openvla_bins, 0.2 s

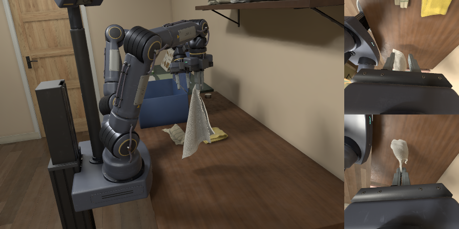R 110 -113 1221, 8 94 33, 83 -25 49, 3. L 57 -139 1514, 12 99 -8, 99 -11 12, 37. Base. Camera 711, -8 -94 -33

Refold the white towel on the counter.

125 127 129 127 109 121 2 128 131 125 124 133 129 77 128 128 128
